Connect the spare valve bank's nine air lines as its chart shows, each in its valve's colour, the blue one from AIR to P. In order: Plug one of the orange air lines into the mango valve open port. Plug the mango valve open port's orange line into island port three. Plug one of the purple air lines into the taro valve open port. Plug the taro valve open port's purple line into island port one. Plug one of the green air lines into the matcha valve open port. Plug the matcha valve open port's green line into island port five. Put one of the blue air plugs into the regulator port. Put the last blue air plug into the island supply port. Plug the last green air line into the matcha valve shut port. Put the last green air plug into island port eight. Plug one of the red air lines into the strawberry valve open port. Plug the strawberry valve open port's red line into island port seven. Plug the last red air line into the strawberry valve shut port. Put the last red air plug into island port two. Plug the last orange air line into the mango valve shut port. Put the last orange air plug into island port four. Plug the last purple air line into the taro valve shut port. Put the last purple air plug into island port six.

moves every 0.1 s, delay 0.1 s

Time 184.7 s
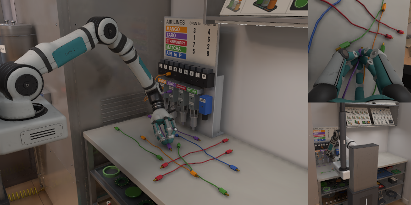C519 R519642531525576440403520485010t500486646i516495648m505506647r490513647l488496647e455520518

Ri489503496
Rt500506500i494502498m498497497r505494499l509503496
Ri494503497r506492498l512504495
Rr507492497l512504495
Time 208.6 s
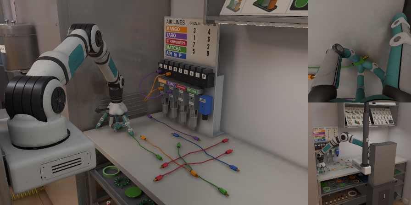C519 R457648578500600500547500588011t500486630i600467639m508512631r496511632l397466637e444524497

R507490487500518500500i493502504l506502504
R506490488500518500500i493502504l507502504
R507491488500518500500i493502504l507502504
R507492488500517500500
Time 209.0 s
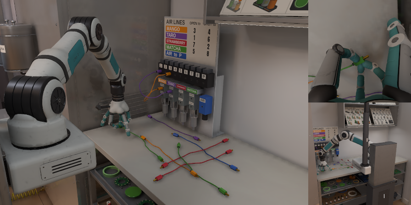C519 R460644574500600500566500575011t500487630i594469643m508512631r496511632l403469641e445520494

R504494492500511500500i496501502l505502503
hold
hold
hold
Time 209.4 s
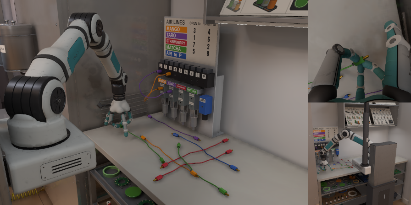C519 R462643572500600500576500565011t500487630i589471645m508512631r496511632l409471645e446517493

Ri496502501l505501501
Ri491503503l507502502
Ri481506506l519506507
Ri481506505l519506506
Ri481506504l519506505
